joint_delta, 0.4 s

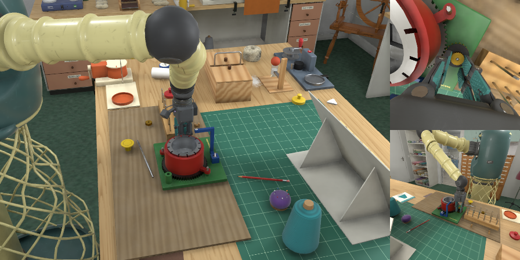R joints 107 41 41 117 -96 -51 77, 617 -206 67, 0 0 -100, 8 100 0, 26. Torso joints 848. Base. Camera 218 -1276 919, 31 75 -58, 92 -38 0

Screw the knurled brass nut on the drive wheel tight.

R500499499502498500505515 B500500500
